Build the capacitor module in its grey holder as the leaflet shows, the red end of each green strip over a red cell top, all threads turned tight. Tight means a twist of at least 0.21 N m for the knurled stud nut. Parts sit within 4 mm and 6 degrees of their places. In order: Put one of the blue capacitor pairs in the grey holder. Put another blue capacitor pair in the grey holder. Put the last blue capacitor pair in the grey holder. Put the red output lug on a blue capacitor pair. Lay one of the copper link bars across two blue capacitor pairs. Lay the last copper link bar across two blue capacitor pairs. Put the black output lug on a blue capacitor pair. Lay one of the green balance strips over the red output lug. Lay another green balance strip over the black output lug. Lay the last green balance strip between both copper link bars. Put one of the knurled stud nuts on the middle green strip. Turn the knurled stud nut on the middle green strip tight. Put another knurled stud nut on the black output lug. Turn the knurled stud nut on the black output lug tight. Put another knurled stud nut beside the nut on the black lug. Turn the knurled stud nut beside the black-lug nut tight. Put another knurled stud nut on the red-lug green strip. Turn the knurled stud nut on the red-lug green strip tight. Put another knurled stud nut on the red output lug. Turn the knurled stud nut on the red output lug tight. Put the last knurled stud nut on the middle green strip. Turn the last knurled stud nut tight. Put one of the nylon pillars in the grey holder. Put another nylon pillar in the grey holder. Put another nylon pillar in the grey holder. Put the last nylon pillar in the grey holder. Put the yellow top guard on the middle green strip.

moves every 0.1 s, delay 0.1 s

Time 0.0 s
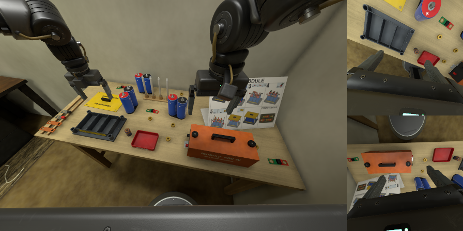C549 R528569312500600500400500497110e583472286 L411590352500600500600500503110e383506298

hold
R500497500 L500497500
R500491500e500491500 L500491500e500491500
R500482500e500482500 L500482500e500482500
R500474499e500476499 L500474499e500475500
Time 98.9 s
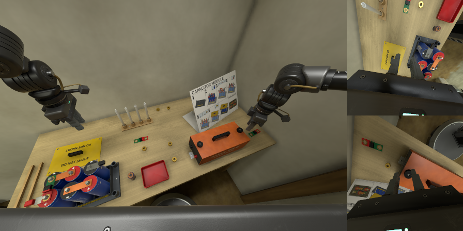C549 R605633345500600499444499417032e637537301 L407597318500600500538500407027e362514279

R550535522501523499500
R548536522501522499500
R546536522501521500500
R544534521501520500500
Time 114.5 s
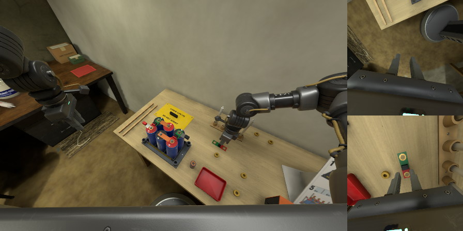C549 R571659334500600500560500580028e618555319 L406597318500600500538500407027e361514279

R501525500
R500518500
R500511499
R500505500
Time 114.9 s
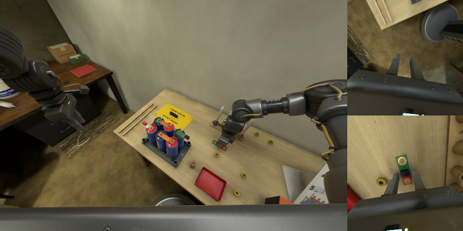C549 R571668334500600500560500580034e616561319 L406597317500600500538500407027e361514279

hold
hold
hold
hold
hold
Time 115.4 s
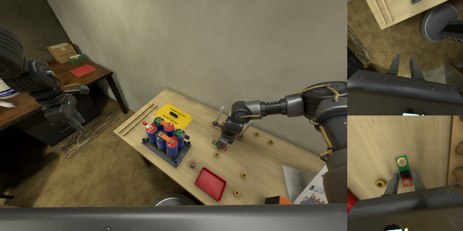C549 R572669334500600500560500580034e617561319 L406597318500600500538500407027e362514279

hold
hold
hold
R501500499500500500466
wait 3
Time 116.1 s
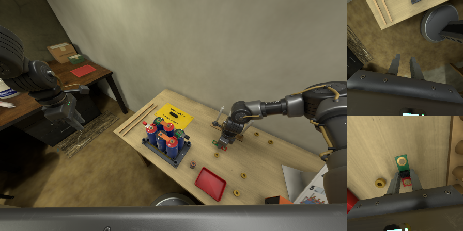C549 R572669334500600500560500580022e617561319 L406597318500600500538500407027e362514279

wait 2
R496493500500498500500
R490481500500495500500
R479467501500489500500
R467457502500482500500
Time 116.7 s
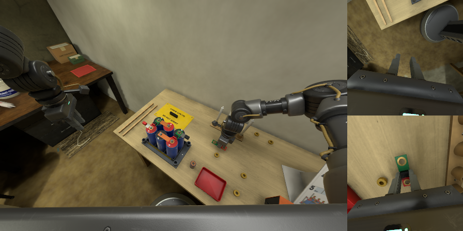C549 R569664334500600500556500583022e615557320 L406597318500600500538500407027e361514279

R458452502500477500500e470463517
R456450501500476500500
R455449501500475500500
R456450501500475500500
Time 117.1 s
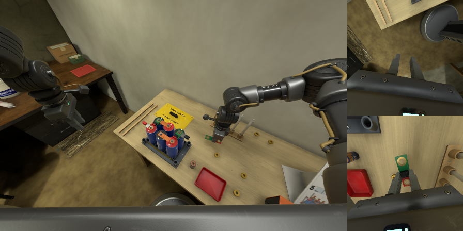C549 R553645334500600501528499596022e603542326 L407597317500600500538500407027e362514279

R455451501500475500500
R454452501499475500500
R450458501499473499500
R445469502500470500500e449473504
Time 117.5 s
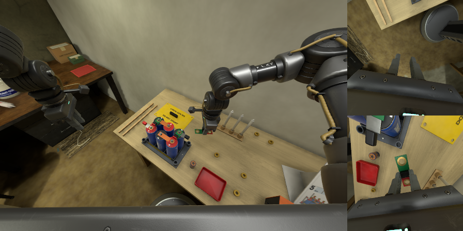C549 R535625334500600500493500600022e586528328 L406597318500600500538500407027e361514279

R439481502500466500500
R436492502500464500500
R434500502500463500500
R436506502500465501500
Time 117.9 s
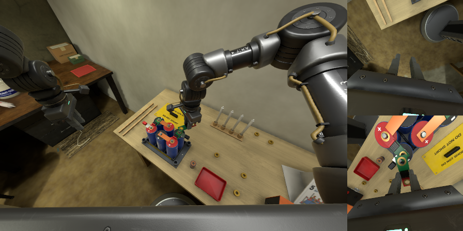C549 R510619335501600500447500585022e562523329 L407597318500600500538500407027e362514279

R444510502500469501500
R458511501500476501500
R476509501501486500500
R490506501501494501500
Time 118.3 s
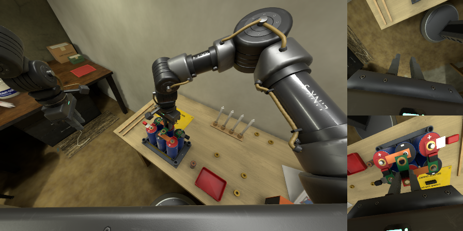C549 R490622335500600500419500559022e544526327 L407597318500600500538500407027e362514279

hold
hold
hold
hold
